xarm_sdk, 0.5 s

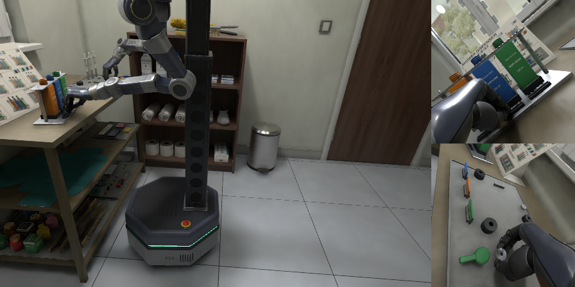R 433 -504 782, 0 0 -100, 71 70 0, 16, tips 15 32 124, 24 64 125, 6 63 125, -10 41 59, -21 39 53. L 437 50 792, 58 -2 -82, -82 2 -58, 0, tips 13 -47 122, 21 -49 125, 4 -50 125, -12 -47 122, -28 -49 110. Base. Camera -144 1173 1199, -5 -89 -45, -100 3 5
right.set_servo_cartesian([433.4, -503.7, 781.7, -180.0, 0.1, 134.8])
right.set_gripper_position(145)
right.move_thumb(15.4, 32.3, 123.7)
right.move_index(23.8, 64.1, 124.9)
right.move_middle(6.2, 63.2, 124.7)
right.move_ring(-9.8, 40.5, 59.2)
right.move_little(-21.1, 39.3, 53.5)
left.set_servo_cartesian([437.3, 49.7, 791.5, -144.7, -0.2, -91.7])
left.set_gripper_position(0)
left.move_thumb(12.9, -46.8, 121.8)
left.move_index(21.3, -49.4, 125.3)
left.move_middle(3.5, -49.6, 125.2)
left.move_ring(-12.3, -46.8, 121.7)
left.move_little(-28.0, -49.3, 109.5)
base.move(0.0, 0.0, 0.0)

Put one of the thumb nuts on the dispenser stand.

right.set_servo_cartesian([437.1, -465.1, 836.4, -180.0, 0.1, 139.1])
right.set_gripper_position(20)
right.move_thumb(16.3, 46.1, 119.4)
right.move_index(22.4, 55.6, 122.5)
right.move_middle(5.8, 56.7, 122.2)
right.move_ring(-9.8, 41.6, 56.4)
right.move_little(-21.1, 40.3, 51.8)
left.set_servo_cartesian([437.4, 50.6, 786.0, -145.2, -0.3, -91.5])
left.move_thumb(15.7, -47.5, 121.8)
left.move_index(20.2, -43.8, 123.2)
left.move_middle(4.0, -46.8, 124.4)
left.move_ring(-12.3, -46.7, 121.7)
left.move_little(-28.0, -49.2, 109.5)
base.move(0.0, -0.1, 0.0)
